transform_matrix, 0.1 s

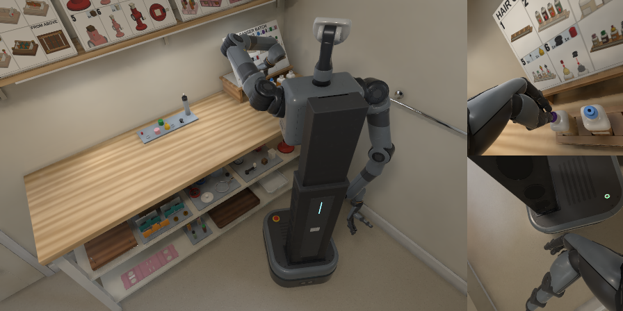R -119 -299 467, -80 -39 -46, 23 52 -82, 96, tips 17 -13 122, 29 106 123, 6 107 125, -18 107 121. L 613 137 1033, 0 0 -100, -59 -81 0, 0, tips 17 -39 124, 24 -55 125, 6 -52 125, -13 -40 67. Base. Camera -859 382 1896, 71 -2 -70, -10 -99 -8
right matrix: -0.561 0.225 -0.797 -0.119 0.759 0.523 -0.386 -0.299 0.330 -0.822 -0.465 0.467; gripper: 0.096; thumb: 0.017 -0.013 0.122; index: 0.029 0.106 0.123; middle: 0.006 0.107 0.125; ring: -0.018 0.107 0.121
left matrix: 0.809 -0.588 -0.002 0.613 -0.588 -0.809 0.002 0.137 -0.003 -0.001 -1.000 1.033; gripper: 0.000; thumb: 0.017 -0.039 0.124; index: 0.024 -0.055 0.125; middle: 0.006 -0.052 0.125; ring: -0.013 -0.040 0.067
base: 0.000 0.000 0.000

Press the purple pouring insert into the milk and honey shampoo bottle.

left matrix: 0.809 -0.588 -0.002 0.614 -0.588 -0.809 0.002 0.135 -0.003 0.000 -1.000 1.031; thumb: 0.017 -0.042 0.123; index: 0.024 -0.053 0.125; middle: 0.006 -0.050 0.124; ring: -0.013 -0.041 0.066
